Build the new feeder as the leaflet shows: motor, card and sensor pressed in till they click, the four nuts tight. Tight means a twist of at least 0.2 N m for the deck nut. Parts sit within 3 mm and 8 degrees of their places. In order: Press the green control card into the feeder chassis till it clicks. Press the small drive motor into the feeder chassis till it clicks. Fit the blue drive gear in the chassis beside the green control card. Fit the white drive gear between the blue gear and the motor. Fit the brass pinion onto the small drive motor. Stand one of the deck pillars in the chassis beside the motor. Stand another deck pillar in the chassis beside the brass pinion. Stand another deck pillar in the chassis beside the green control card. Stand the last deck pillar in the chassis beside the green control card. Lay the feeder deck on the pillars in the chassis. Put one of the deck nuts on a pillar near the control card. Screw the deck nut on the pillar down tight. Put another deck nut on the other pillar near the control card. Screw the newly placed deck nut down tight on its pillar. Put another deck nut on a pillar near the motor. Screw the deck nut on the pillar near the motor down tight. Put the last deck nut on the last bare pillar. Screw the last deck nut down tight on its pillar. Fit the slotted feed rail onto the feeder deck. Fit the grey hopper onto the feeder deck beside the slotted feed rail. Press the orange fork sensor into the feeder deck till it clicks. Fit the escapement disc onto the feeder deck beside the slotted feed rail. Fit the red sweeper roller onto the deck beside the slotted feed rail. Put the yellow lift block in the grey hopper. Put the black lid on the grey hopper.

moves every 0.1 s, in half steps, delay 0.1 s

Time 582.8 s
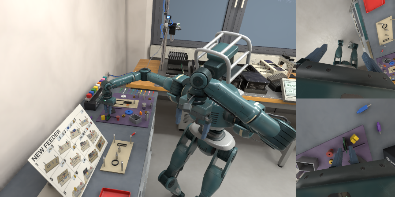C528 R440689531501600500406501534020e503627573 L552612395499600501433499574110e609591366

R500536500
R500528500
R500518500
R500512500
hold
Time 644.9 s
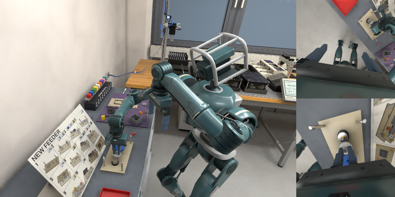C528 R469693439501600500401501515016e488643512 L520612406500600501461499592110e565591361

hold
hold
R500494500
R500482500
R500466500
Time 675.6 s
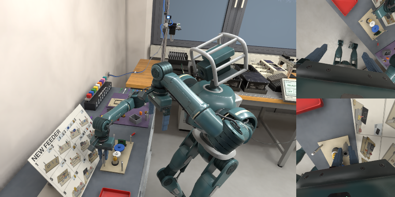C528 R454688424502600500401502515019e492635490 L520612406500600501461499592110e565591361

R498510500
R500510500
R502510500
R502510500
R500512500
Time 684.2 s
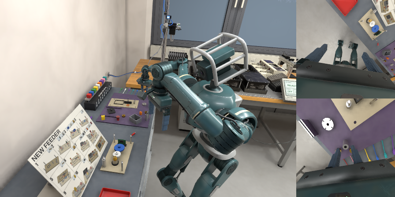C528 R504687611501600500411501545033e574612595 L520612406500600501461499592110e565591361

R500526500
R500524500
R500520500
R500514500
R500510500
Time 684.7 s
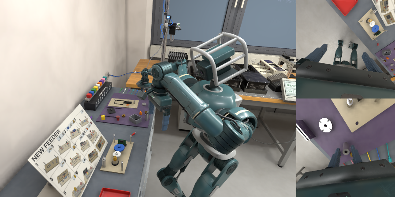C528 R504694610501600500411501545033e573614595 L520612406500600501461499592110e565591361

R500506500
hold
hold
R500500500500500500467
hold
hold
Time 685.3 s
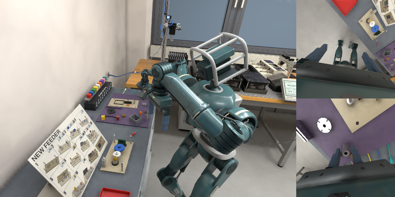C528 R504695610501600500411501545033e573615595 L520612406500600501461499592110e565591361

hold
hold
hold
hold
hold
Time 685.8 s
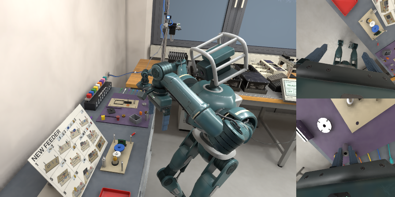C528 R504695610501600500411501545018e573615595 L520612406500600501461499592110e565591361

R500490500
R500476500
R500454500
R500434500e513490495
R499420494e513488495
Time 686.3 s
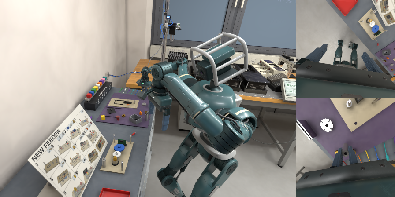C528 R503688610501600500411501545018e574613595 L520612406500600501461499592110e565591361

R495416483e507484497
R483438454500498498500e496486499
R470472428500494498500
R462490412500494500500
R462496410498494500500
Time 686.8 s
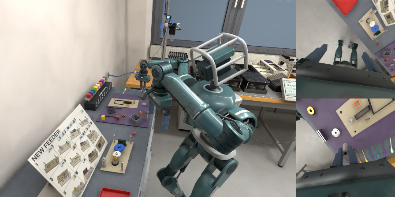C528 R500673601502600500410502543018e574610594 L520612406500600501460499592110e565591361

R464498409498494500500
R462500410500494500500
R462500408500494500500e446516504
R462498410500494500500
R462496410498494500500
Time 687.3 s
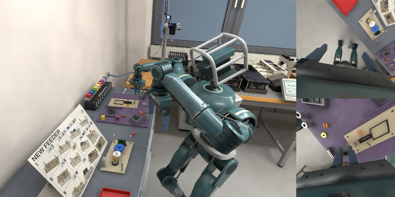C528 R489672574502600500408502538018e562611595 L520612406500600501461499592110e565591361

R462498410498494500500
R462498408500494500500
R462498408500494500500
R464498407500494500500
R468498410500494500500
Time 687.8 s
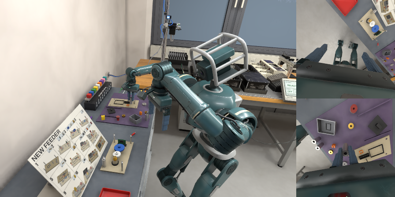C528 R478672549502600500406502533018e542618593 L520612406500600501461499592110e565591361

R474498407500494500500
R476500407498496500500
R477498405498496500500
R479498404500494500500
R485498403500494502500e428524443
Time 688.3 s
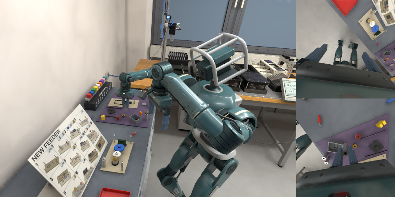C528 R471671524502600500404502528018e520627584 L520612406500600501461499592110e565591361

R489500402500496502500
R493500403500496500500
R499500400500496500500
R501500400498496500500
R505500401498496500500
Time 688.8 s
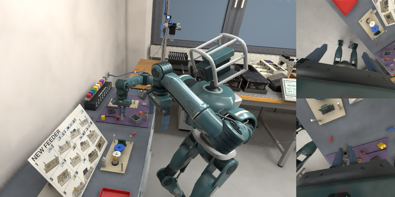C528 R469671497502600501403501524018e502633566 L520612406500600501461499592110e565591361

R509500402498496500500e456496423
R514500404500496500500e463488424
R516500403500496500500e466484421
R517500401498496500500e470480420
R516500403498496500500
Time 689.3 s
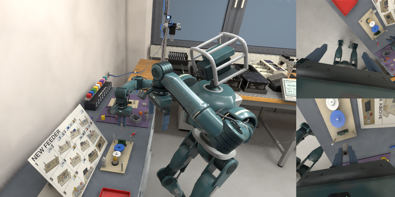C528 R473671471502600501402502521018e490633545 L520612406500600501461499592110e565591361

R513500402
R513502402500498500500
R513502400500496500500
R513500402
R514500406498496502500
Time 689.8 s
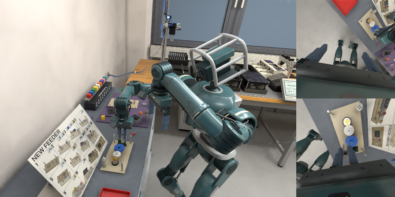C528 R476672444502600501402502518018e485631520 L520612406500600501461499592110e565591361

R513500410
R509502421498498500500
R504508436
R498512449500498500500
R495514464
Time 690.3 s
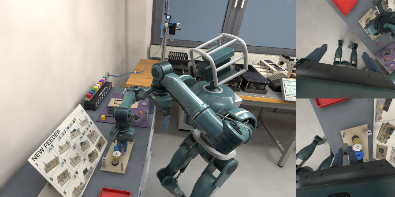C528 R478673423502600500401502516018e488630499 L520612406500600501461499592110e565591361

R495514476
R497510486
R498504492
R499502496
hold
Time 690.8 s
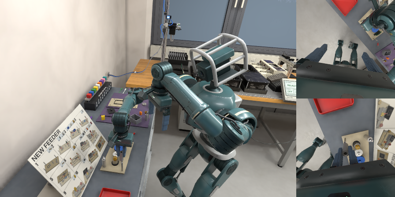C528 R478675418502600500401502515018e490630492 L520612406500600501461499592110e565591361

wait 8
R502502500
hold
R502504500
R502504498
R502506498
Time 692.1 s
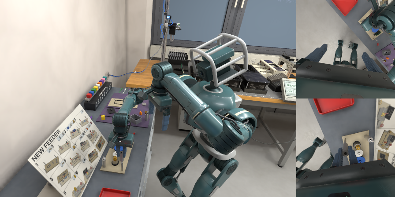C528 R478676418502600500401502515018e490630492 L520612406500600501461499592110e565591361

R502506500
R500506500
R500506500
R500508500
R500508500
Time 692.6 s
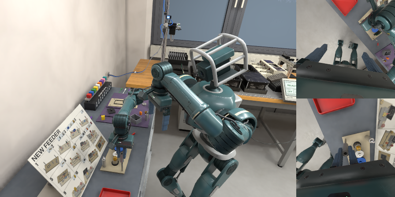C528 R478677418502600500401502515018e490631492 L520612406500600501461499592110e565591361

R500508500
R500510500
R500510500
R500510500
R500510500
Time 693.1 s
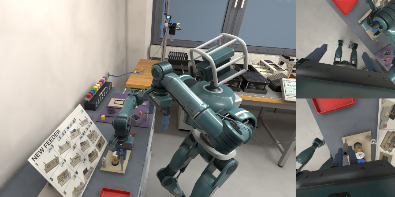C528 R478680418502600500401502515018e490632492 L520612406500600501461499592110e565591361

R500510500
R500510500
R500510500
R500510500
R500510500
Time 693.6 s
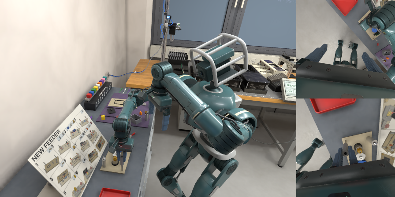C528 R478683418502600500401502515018e491634492 L520612406500600501461499592110e565591361

R500510500
R500510500
R500510500
R500510500
R500510500
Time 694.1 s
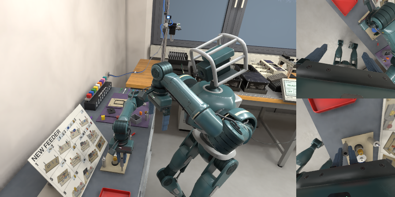C528 R478686418502600500401502515018e491635492 L520612406500600501461499592110e565591361

R500510500
R500510500
R500510500
R500510500
R500512500
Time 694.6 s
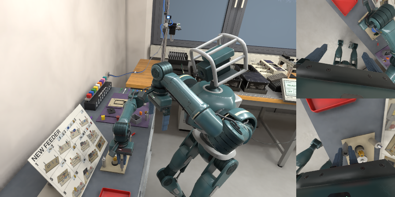C528 R478688418502600500401502515018e491637492 L520612406500600501461499592110e565591361

R500512500
R500510500
R500510500
R500510500
R500510500
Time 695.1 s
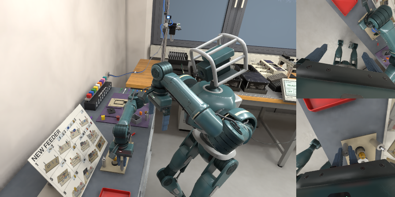C528 R478691418502600500401502515018e491638492 L520612406500600501461499592110e565591361

R500510500
R500510500
R500510500
R502512500
R502510500
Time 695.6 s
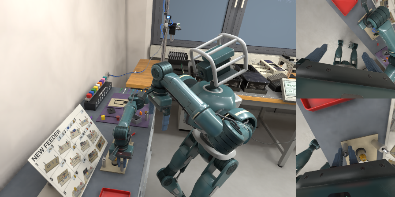C528 R478694418502600500401502515018e491639492 L520612406500600501461499592110e565591361

hold
hold
R500500500
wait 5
R500500500500500500514
hold
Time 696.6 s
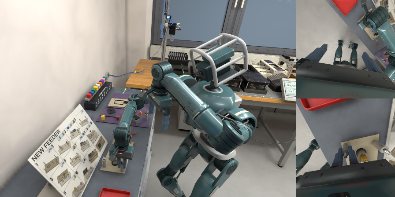C528 R478695418502600500401502515018e491640492 L520612406500600501461499592110e565591361

hold
hold
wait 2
R500496500 L500496500
R500486500e500486502 L500484500e500484500
R500470500e500468502 L500468500e500468500
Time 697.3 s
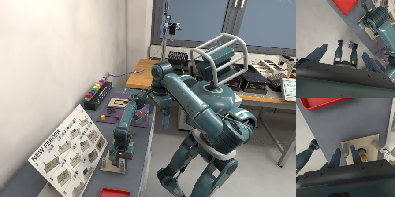C528 R478695418502600500401502515032e491640492 L520612406500600501460499592110e565591361

R500456500e498458502 L500456500e500458500
R500448500e498454502 L500450500e498456502
R500450500e498454502 L500450500e500454502
R500458502e500460502 L500458500e500458500
R500460500e500460500 L500458500e500458500
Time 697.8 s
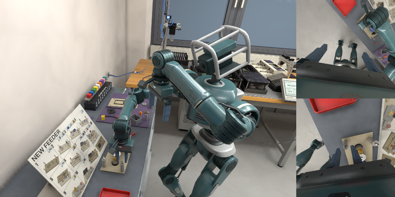C528 R478683418502600500401502515032e491629492 L520600406500600501461499592110e565581361

R500460500e500458500 L500460500e500460500
R500460500e500460500 L500462500e500460500
R500464500e500462500 L500466500e500462498
R500476500e502468500 L500476500e501468496
L500490500
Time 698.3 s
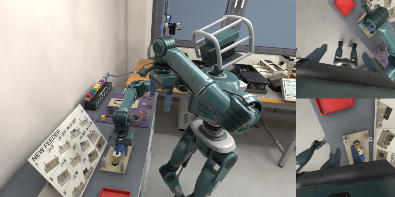C528 R478672418502600500401502515032e491618492 L520590406500600501461499592110e565570361

hold
hold
hold
hold
R502500512
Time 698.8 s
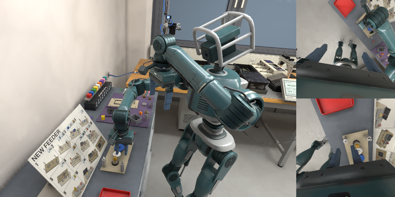C528 R478671418502600500401502515032e491616492 L520589406500600501460499592110e565568361

R503500526
R503504546500502500500
R506504564500504500500
R510504582500504500500
R510502592500504500500
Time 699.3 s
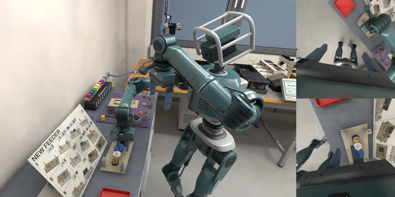C528 R479672427501600500401501517032e489617502 L520589406500600501461499592110e565568361

R511504596500504500500
R512506595500504498500
R511508598502504498500
R511508596502504500500
R513508597502504500500
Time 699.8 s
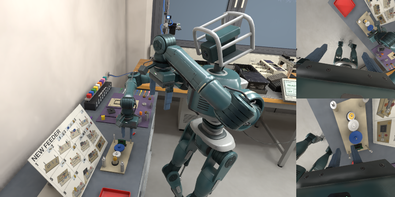C528 R482673452501600499402501520032e488618528 L520589406500600501461499592110e565568361

R515506597500504498500
R515506599500504498500
R517508599502504500500
R520508594502504500500
R522510593500504500500
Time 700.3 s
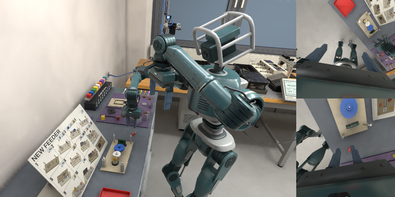C528 R486675479501600499403501524032e495617554 L520588406500600501461499592110e565568361

R526510593500504500500
R531510594502504500500
R534510591502504498500
R540512590500504498500
R544514589500504500500
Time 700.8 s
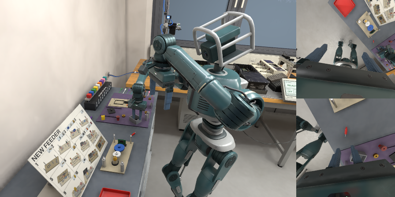C528 R494678504501600500404501528032e512611577 L520588406500600501461499592110e565568361

R545516587500504500500
R542516577
R538516570502502500500
R531518557502502500500
R523520544
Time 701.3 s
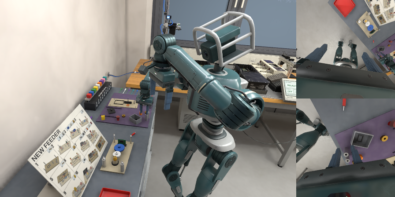C528 R505682526501600500405501530032e534600591 L520588406500600501461499592110e565568361

R514520532
R509516523
R507510513
R503504507
hold
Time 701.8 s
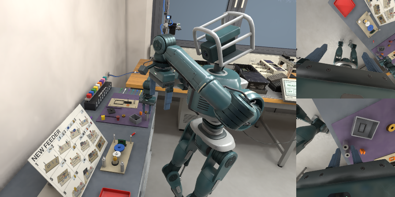C528 R509686534501600500405501531032e540595593 L520588406500600501461499592110e565568361

hold
hold
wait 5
R500504500
R500510498
R500516498
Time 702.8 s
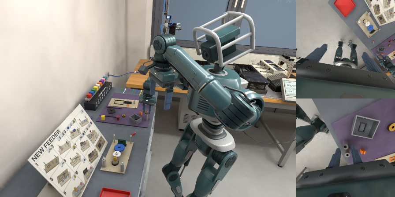C528 R509687534501600500405501531032e540595593 L520588406500600501461499592110e565568361

R500522498
R500524498
R500524498
R500520500
R500518500
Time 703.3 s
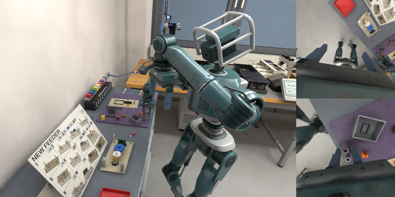C528 R509693534501600500405501531032e537598592 L520588406500600501461499592110e565568361

R500512500
R500508500
R500506500
hold
hold
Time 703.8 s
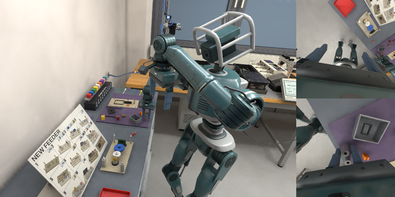C528 R509696534501600500405501531032e535599591 L520588406500600501461499592110e565568361

R500500500500500500468
hold
hold
hold
hold
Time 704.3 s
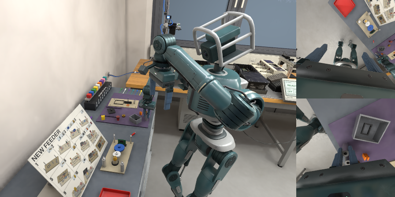C528 R509696534501600500405501531018e535599591 L520588406500600501461499592110e565568361

hold
R500488500
R500474500
R498456500
R495440495500498500500
R479440474500492500500
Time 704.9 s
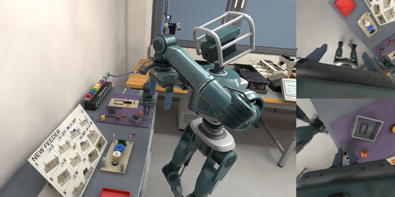C528 R509689534501600500405501531018e538597592 L520588406500600501461499592110e565568361

R460454451500484500500
R447470435500476500500
R441480430500474500500
R441484428500472500500
R439484428500472500500e421536448
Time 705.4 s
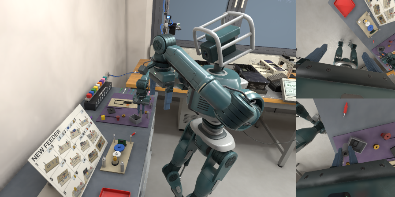C528 R497679519501600500401501513018e527604588 L520588406500600501461499592110e565568361

R441486426500470500500e424528444
R441488426498468500500e429524437
R445490427498466500500
R446488431500466502500
R450488434500466502500
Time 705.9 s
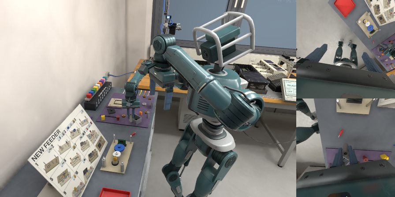C528 R482675499502600500402502483018e507612572 L520588406500600501461499592110e565568361

R455488437500466500500
R456490439500466500500
R456492439498466502500
R458492443498468502500
R461496446500472500500
